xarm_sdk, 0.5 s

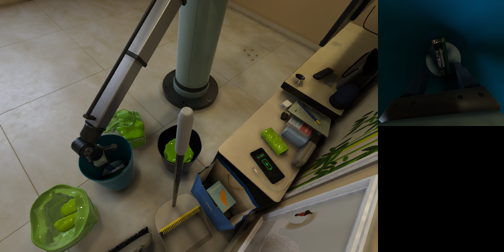R 780 -441 195, -12 21 -97, 87 49 0, 68. Camera 1148 -126 1097, -57 9 -82, 0 99 11
arm.set_servo_cartesian([780.0, -441.0, 194.8, -179.8, -13.8, 119.6])
arm.set_gripper_position(611)

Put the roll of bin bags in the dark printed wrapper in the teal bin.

arm.set_servo_cartesian([780.1, -441.2, 310.3, -179.8, -13.9, 119.6])
